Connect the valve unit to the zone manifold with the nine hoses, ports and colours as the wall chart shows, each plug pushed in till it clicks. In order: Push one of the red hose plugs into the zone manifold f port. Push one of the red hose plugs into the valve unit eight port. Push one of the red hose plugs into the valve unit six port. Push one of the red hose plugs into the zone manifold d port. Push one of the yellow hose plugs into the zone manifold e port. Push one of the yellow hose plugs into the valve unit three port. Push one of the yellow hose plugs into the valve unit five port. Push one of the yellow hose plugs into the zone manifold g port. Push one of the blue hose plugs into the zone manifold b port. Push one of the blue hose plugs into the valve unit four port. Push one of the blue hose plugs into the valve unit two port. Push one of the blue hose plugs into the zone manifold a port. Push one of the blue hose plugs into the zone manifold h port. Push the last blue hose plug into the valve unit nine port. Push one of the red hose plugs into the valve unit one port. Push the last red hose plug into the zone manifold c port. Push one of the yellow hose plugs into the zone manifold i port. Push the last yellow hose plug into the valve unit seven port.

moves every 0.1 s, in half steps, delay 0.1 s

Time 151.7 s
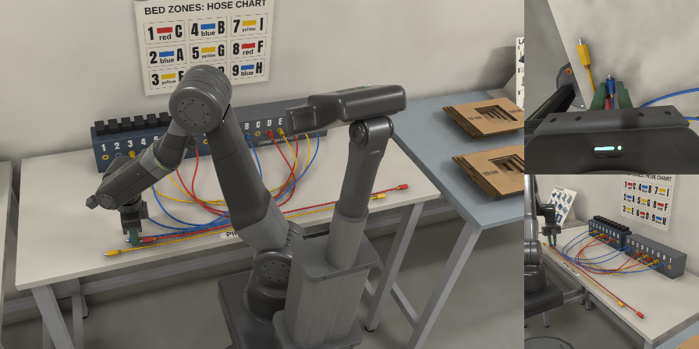C541 R426755463500600500472500596020e478624437

hold
hold
hold
hold
hold
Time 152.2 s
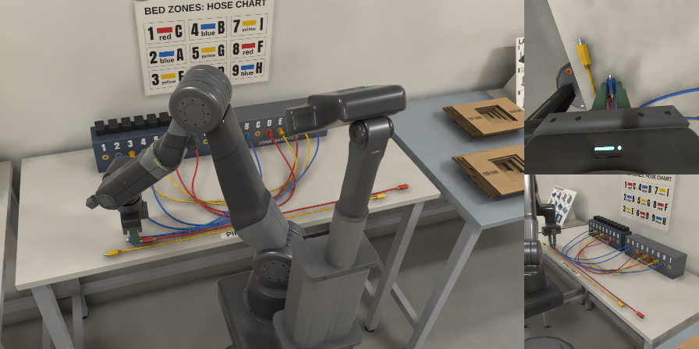C541 R426755463500600500472500596015e478624437

R503478503
R504456507500502500500
R509440510500512500500
R512434516500522500500
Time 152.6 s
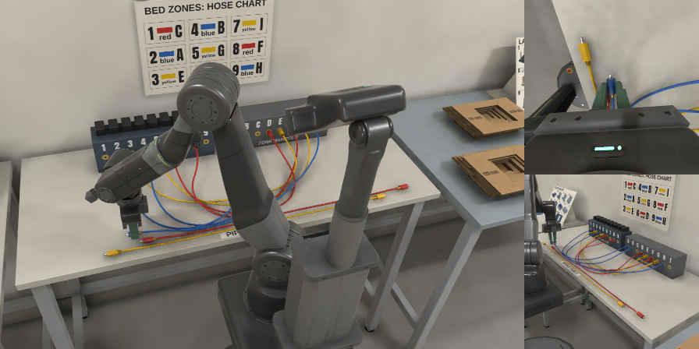C541 R427749464500600500473500596015e482622436

R520430532500532500500
R530434550500538500500
R543454568500542500500
R552476582500544500500
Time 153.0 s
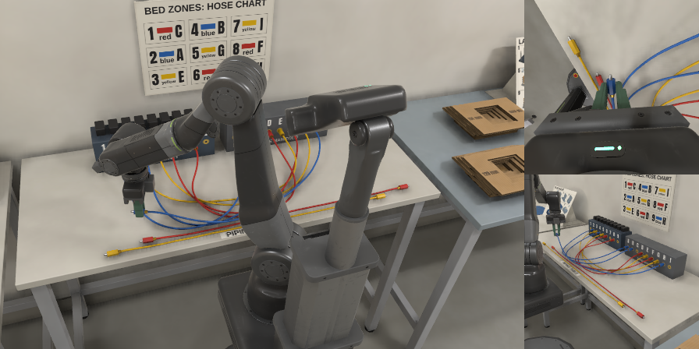C541 R432735472500600500498500600015e494618437

R558490591502546500500
R559498595502546500500
R559502595502546500500
R559502595500548498500
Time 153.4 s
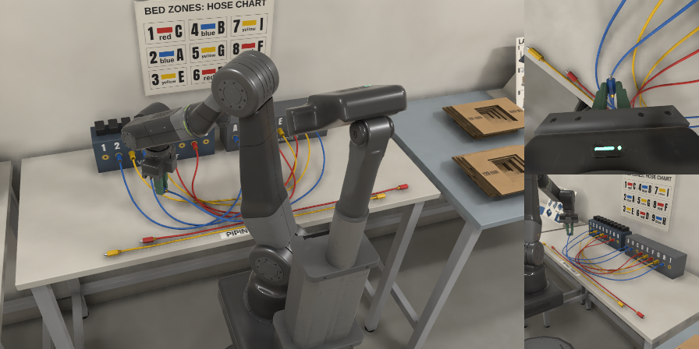C541 R444733492499600500533500595015e498618442

R561500595500548498500
R559502595502548500500
R557502595502546500500
R557500595502546500500
